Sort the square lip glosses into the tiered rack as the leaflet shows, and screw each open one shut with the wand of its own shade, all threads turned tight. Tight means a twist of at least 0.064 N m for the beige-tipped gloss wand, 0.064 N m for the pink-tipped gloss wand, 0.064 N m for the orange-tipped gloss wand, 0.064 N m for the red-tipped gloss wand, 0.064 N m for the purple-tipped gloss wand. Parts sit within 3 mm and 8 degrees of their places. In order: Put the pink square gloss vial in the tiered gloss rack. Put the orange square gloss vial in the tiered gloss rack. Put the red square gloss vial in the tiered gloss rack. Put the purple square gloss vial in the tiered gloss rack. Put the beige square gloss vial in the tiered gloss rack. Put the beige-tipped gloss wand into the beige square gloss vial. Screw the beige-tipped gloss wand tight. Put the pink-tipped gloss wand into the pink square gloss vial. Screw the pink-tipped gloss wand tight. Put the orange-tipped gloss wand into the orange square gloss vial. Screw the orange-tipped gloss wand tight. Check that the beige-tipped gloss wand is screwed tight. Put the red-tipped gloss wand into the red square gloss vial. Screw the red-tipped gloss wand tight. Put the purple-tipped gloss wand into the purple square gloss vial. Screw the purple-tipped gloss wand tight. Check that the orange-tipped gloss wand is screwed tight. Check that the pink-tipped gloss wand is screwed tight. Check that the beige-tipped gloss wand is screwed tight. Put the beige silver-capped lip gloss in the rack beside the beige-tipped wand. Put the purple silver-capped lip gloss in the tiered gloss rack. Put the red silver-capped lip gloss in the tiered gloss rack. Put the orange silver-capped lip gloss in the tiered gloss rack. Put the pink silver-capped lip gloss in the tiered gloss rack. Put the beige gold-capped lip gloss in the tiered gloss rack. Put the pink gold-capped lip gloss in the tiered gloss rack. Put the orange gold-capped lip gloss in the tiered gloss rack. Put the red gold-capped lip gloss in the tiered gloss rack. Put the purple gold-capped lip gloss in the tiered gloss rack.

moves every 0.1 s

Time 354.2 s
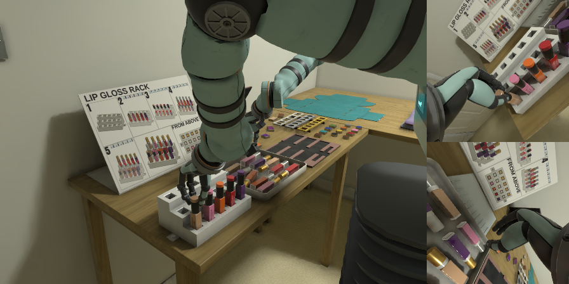C521 R530593493522594526424500564021t513522605i518556606m504557605e594517506 L490590395501600499568499427008t517472604i519452605m504451605e505492327

L501498499501516500500t497477490
Li495515493m501511495
L501498499500501500500t496481492i494506497m502514493
Li495507497m503514494
Lt498486494i498506497m503516492
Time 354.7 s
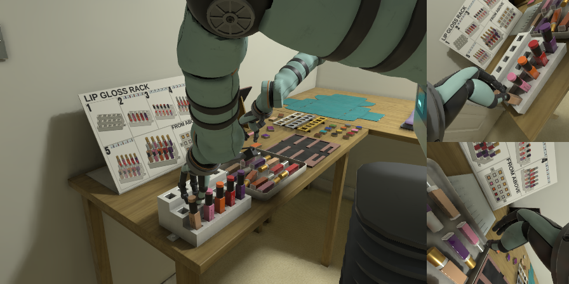C521 R530593493522594526424500565021t513522605i518556606m504557605e594517506 L490590395500600499557499418002t514467603i518458603m501447607e506492325

Lt500483492i498508496m503518491
Lm502517491
Li499507497m503519490
Lt499484493m504519490
Li500510495
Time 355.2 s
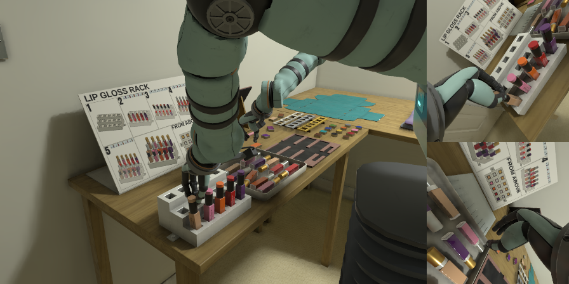C521 R530593493522594526424500565021t513522605i518556606m504557605e594517506 L490590396501600499557499418000t515467602i517459603m509449606e506492325

Lt498487495i499508496m496514494
Lt499495498i499503499m497505498
L500499497500500500500t501500500i499498501m499498501
L499499497t501501500i500498500m501498500
Lt500501500i500497500m501498500
